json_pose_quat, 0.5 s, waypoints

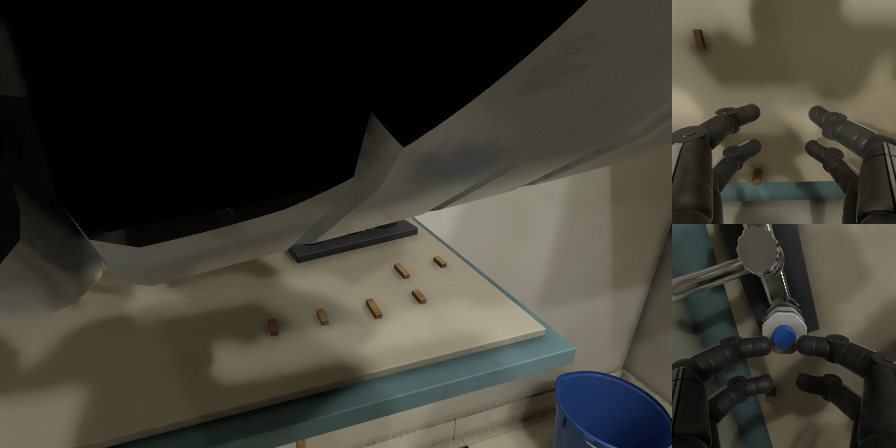R 597 99 136, 0 0 -100, -100 8 0, 18, tips 18 -16 131, 18 18 130, -18 18 130, -18 -18 130. L 465 298 138, 0 0 -100, 0 100 0, 42, tips 18 29 146, 18 -29 147, -18 -29 146, -18 29 147. Base. Camera -35 187 336, 89 -21 -41, -24 -97 -3
{"right": {"position": [0.597, 0.099, 0.136], "rotation": [0.002, 0.678, -0.735, 0.000], "gripper": 0.018, "thumb": [0.018, -0.016, 0.131], "index": [0.018, 0.018, 0.130], "middle": [-0.018, 0.018, 0.130], "ring": [-0.018, -0.018, 0.130]}, "left": {"position": [0.465, 0.298, 0.138], "rotation": [0.001, -0.002, -1.000, -0.001], "gripper": 0.042, "thumb": [0.018, 0.029, 0.146], "index": [0.018, -0.029, 0.147], "middle": [-0.018, -0.029, 0.146], "ring": [-0.018, 0.029, 0.147]}, "base": [0.000, 0.000, 0.000]}

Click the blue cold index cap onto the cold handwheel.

{"right": {"position": [0.595, 0.098, 0.122], "gripper": 0.004, "thumb": [0.018, -0.011, 0.131], "index": [0.018, 0.008, 0.130], "middle": [-0.018, 0.008, 0.130], "ring": [-0.018, -0.008, 0.130]}, "left": {"index": [0.018, -0.029, 0.146], "middle": [-0.018, -0.029, 0.147], "ring": [-0.018, 0.029, 0.146]}}
